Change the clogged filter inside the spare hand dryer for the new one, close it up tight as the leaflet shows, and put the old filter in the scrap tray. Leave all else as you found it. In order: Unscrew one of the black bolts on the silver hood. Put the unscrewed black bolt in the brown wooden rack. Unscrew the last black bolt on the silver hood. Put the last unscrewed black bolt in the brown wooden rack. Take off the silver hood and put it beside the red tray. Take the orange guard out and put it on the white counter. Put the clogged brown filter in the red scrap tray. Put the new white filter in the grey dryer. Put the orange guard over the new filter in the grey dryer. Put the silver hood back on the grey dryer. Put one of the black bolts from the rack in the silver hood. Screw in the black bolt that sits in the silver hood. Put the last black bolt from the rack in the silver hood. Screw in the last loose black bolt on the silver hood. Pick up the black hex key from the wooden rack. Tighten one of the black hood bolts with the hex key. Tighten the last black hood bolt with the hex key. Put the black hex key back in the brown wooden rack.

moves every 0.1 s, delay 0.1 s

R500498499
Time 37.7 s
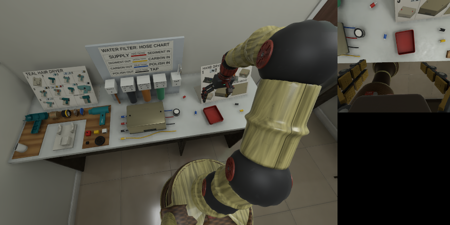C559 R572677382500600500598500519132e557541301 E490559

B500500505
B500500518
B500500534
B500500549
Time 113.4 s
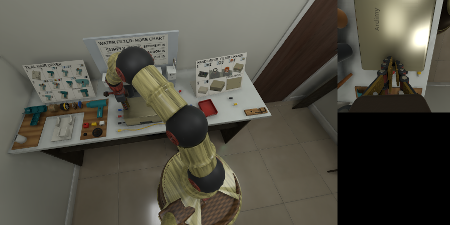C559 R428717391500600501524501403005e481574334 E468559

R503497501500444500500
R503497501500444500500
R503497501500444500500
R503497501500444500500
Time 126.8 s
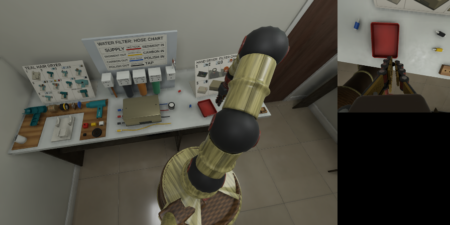C559 R595711399499600500595501532006e566562336 E468559

R565499501500536499500
R564500500500536499500
R563501500500535499500
R559506500500533499500
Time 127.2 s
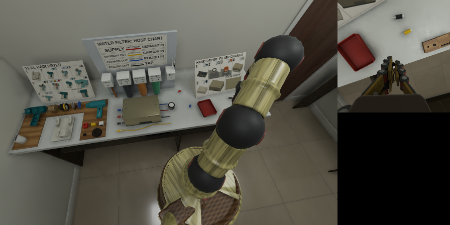C559 R622712401499600501598502478006e580568337 E468559

R554513500500531499500
R547522501500528498500
R541529502500524498500
R532532501500518499500
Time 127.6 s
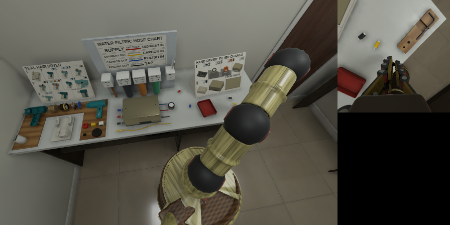C559 R645718402499600500577501436006e593580340 E468559

R524531500501513499500
R513528500501508499500
R505522500501504499500
R501515499
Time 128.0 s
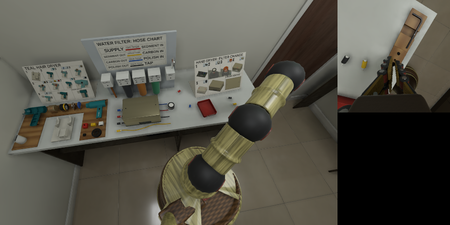C559 R656732402499600500562501421006e601594342 E468559

R500509499
R500504499
hold
hold
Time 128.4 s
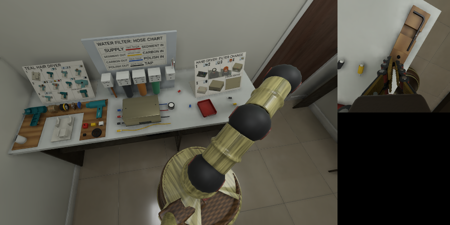C559 R657737402500600501561501420006e603597344 E468559

hold
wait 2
R497498499
hold
hold
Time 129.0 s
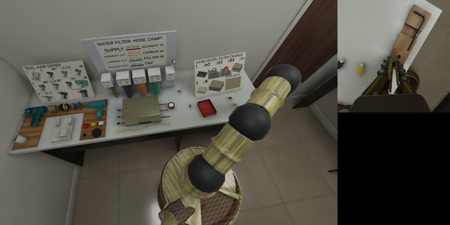C559 R656737402500600501561501421006e602597344 E468559

hold
R499498497
R498499495
R497501494
R498502493
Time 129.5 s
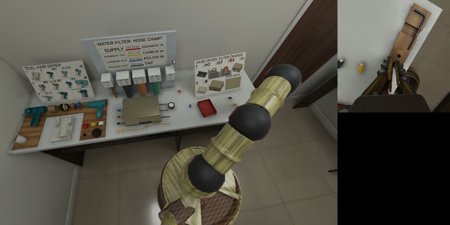C559 R656737402500600501561501421006e602597343 E468559

R499503495
R500503497
R500502499
R500501499
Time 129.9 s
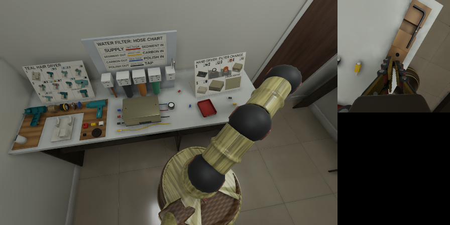C559 R655739400500600501561501421006e603597343 E468559

R499501499
hold
hold
hold
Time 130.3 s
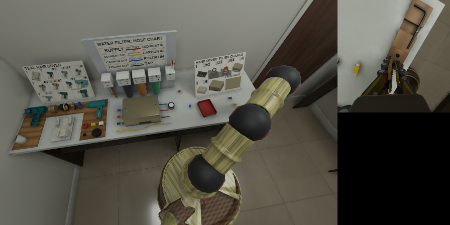C559 R655740400500600501561501421006e603598343 E468559

R500498498500500500514
hold
hold
hold
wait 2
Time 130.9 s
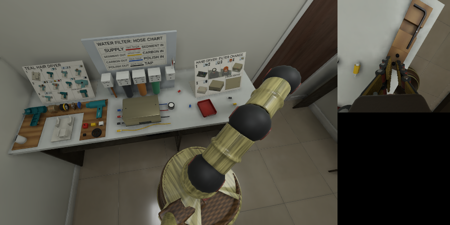C559 R656740400500600500561501421015e603598343 E468559

hold
hold
R499496499
R498493499
R494487498500498500500
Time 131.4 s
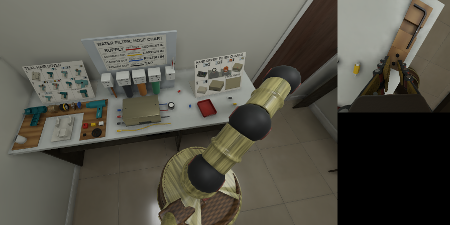C559 R655740400500600500561501421020e603598343 E468559

R488482496500494500500
R478478495500490499500
R467477494500485500500
R458476494500480500500
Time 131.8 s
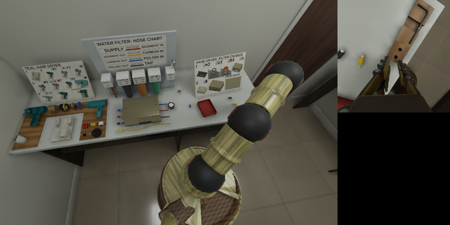C559 R650734399500600501567500426020e598591342 E468559

R451477494500477500500
R447478493500475501500
R446477493499475501500
R446478493499475501540
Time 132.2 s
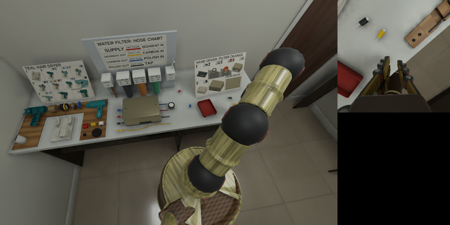C559 R631725397501600501588500452020e587577339 E468559

R445482492499476501540
R444488491500477501540
R443491492500477501540
R443494492499477501540
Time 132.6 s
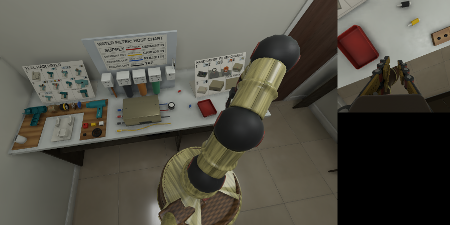C559 R610718394501600501598499482021e573565336 E468559

R443494493499478501540
R443494492500478501540
R443494492500478501500
R443493492500478501500
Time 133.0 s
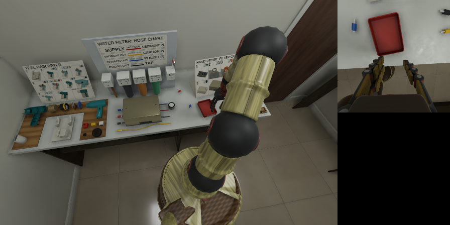C559 R583715391501600500598499520057e560559333 E468559

R442492492500478501500
R441492492500478501500
R442493493499478501500
R442494494499478501500
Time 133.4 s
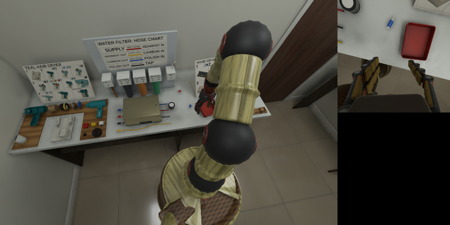C559 R562713388501600501588499547079e547555330 E468559

R442494494500478502500
R442495492500478502500
R442495491500478501500
R441495492500477501500
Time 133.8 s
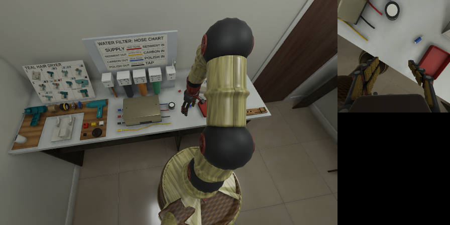C559 R537711385501600500568499573079e535552327 E468559

R440495492500478502500
R441496492501478501500
R442498491505478500500
R444498488509479500500
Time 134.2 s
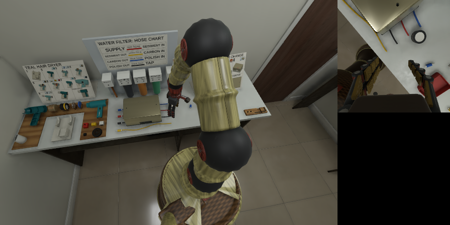C559 R509709381501600501536498593079e523551324 E468559

R446496484514480500500e475494479
R452495483517482500500
R460496484516486501500
R469499486514489501500
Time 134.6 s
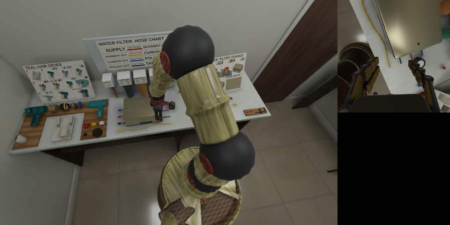C559 R487709375501598520507480598079e514550313 E468559

R472499489514490501500
R477500491515491501500
R482502492515493502500e511525470
R485503492514495502500
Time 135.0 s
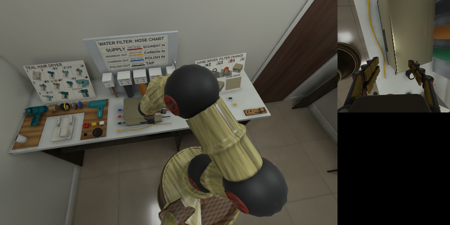C559 R474709371496591541492459591079e518560296 E468559

R486505492514495501500
R488504493515496502500
R493507492516498503500e497520492
R495508493518499503500
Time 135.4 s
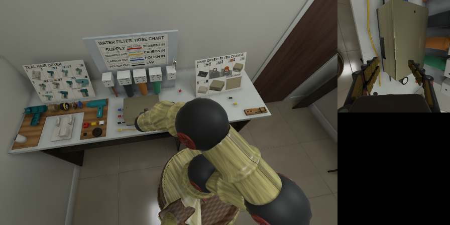C559 R468710368491581559487441580079e523571285 E468559

R493510493518499503500
R493511494518499503500
R495511494519499504500e455523513
R497512493520499504500e449530511
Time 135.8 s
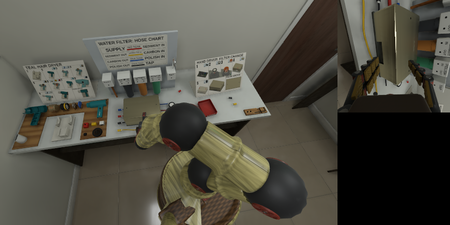C559 R465715365488562577489422561079e511577288 E468559

R497512494519500504500
R497512497519500503500
R497511500519500503500
R498512500518500503500
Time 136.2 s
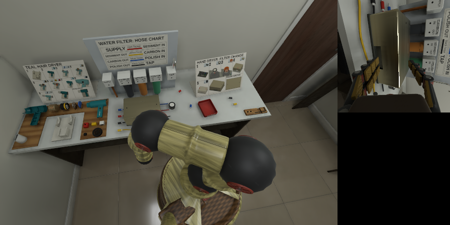C559 R462720363484538591494407537079e492592291 E468559

R498512502518500503500
R499513503518499502500
R500512503515499502500
R500509502511500502500
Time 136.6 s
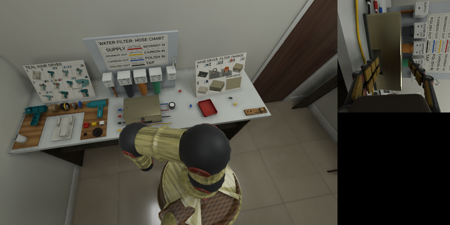C559 R461726364483511598498401511079e479614293 E468559

R501504501506500501500e488523505
Re490509504
R502499500500500500500
hold
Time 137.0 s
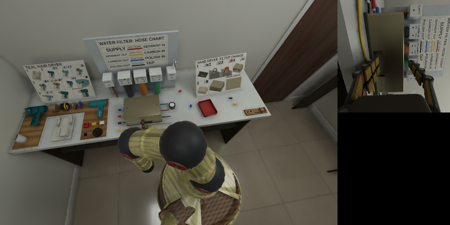C559 R460729365483500598500400500079e475625294 E468559

hold
hold
hold
R503499500
hold
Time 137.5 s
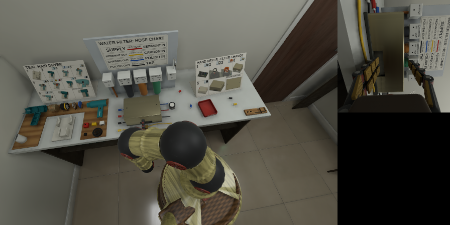C559 R460729365483501599500400501079e474625295 E468559

hold
hold
R501498502e497502504
R500497505
R499497509
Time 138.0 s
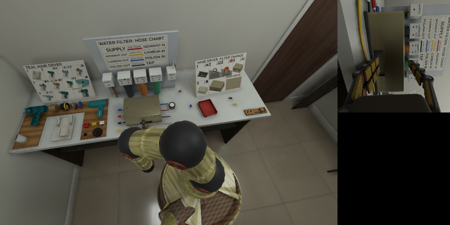C559 R461729365483501599500400500079e474625295 E468559

R498498511
R498498512
R499498512
R499498510
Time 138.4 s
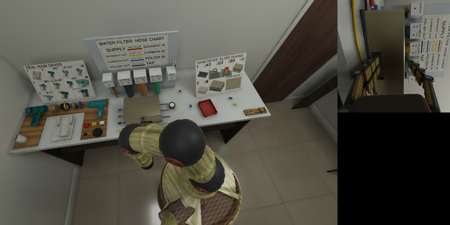C559 R459729370483501599500400500079e475625299 E468559

R500498506
Re480502511
R501498500
Re487502508
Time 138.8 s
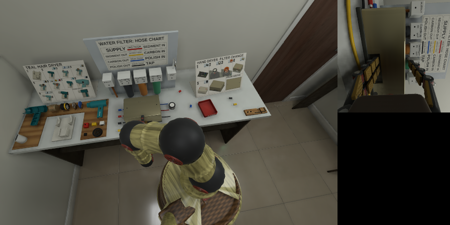C559 R459729373483501599500400500079e473625302 E468559

R502498500500500500460
R502498500500500500460
R502498500501500501460e495503502
Re495503502
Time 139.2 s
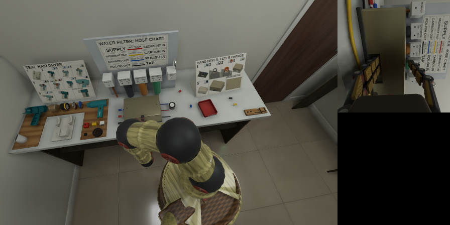C559 R459729373483501598499400501079e472624303 E468559

R501499499500500500500
hold
hold
R502498500500500500460
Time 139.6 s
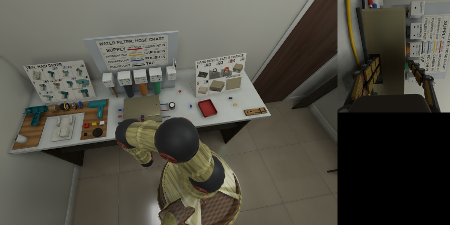C559 R459729373483500599500400500078e471625303 E468559

R502498500500500500460
R501498500500500500460
R501498500500500500490
R501498500500500500490
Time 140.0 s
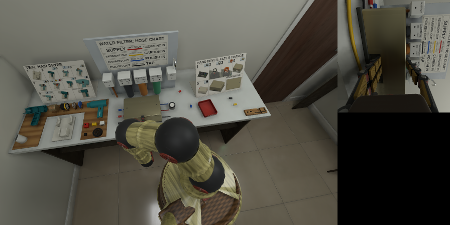C559 R459729373483500598500400500065e471625303 E468559

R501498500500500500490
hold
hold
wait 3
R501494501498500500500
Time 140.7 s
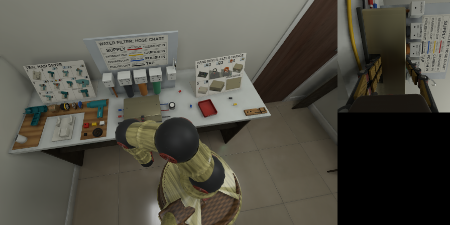C559 R459729373483500598500400500065e470625303 E468559

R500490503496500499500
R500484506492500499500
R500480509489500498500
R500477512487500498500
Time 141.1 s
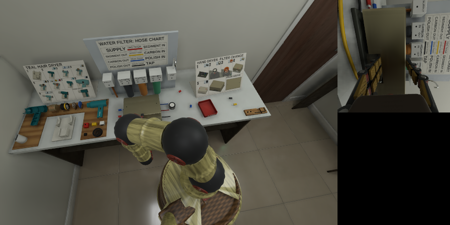C559 R459725375483510598498401510065e472617304 E468559

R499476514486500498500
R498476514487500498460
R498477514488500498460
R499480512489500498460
